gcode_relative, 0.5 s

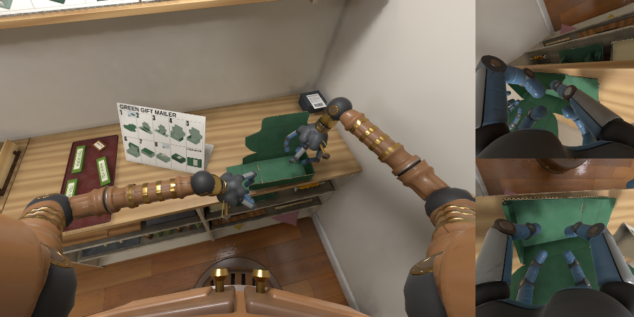R 637 -252 131, -7 34 -94, 55 80 24, 70, tips 0 -49 179, 40 0 180, 0 40 179, -39 0 179. L 471 -29 83, 26 -53 -81, -55 61 -57, 15, tips 0 0 179, 34 0 132, 0 -34 132, -34 0 132. Base. Head 1 57. Camera 107 1 922, 54 1 -84, 2 -100 0

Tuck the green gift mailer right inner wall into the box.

T1 G91 G1 X-0.6 Y-0.5 Z-0.5 A-0.1 B0.2 C-0.1 S28.1
T1 M100 (thumb) 0.0 19.6 0.1
T1 M100 (index) -14.1 0.0 -0.7
T1 M100 (middle) 0.0 -13.3 -0.7
T1 M100 (ring) 12.2 0.0 -0.7
T2 G91 G1 X0.0 Y0.0 Z0.0 A0.0 B0.0 C0.0 S15.1
